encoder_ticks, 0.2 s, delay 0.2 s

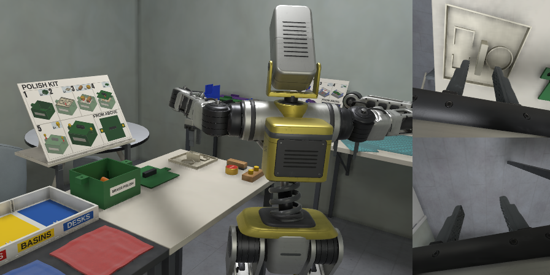R joints 118 84 -109 141 -82 93 -98, 271 -286 163, 0 0 -100, 42 91 0, 60. L joints 92 27 -106 44 -78 81 -111, 604 279 92, 0 0 -100, -80 61 0, 40. Torso joints 431. Base. Camera -1132 303 610, 96 -4 -27, -3 -100 4
3393,3006,803,3653,1120,3106,930,60,3096,2351,847,2547,1157,2974,783,40,431,0,0,2048

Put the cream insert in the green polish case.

3414,3001,807,3648,1143,3120,931,60,3100,2349,851,2534,1162,2982,772,43,422,0,0,2048
